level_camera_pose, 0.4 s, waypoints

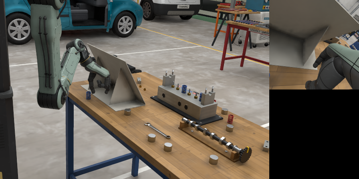R -139 596 1550, 1 100 0, 99 -1 12, 30, tips 19 23 149, 19 90 150, 8 53 90, -13 48 79. Base. Camera 1549, 2 35 94, 100 -7 0
R465649637501600500599499512030t500500500i500500500m500500500r500500500 B500500500

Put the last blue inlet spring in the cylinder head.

R449652661500600500599500512030i500499500r500501500
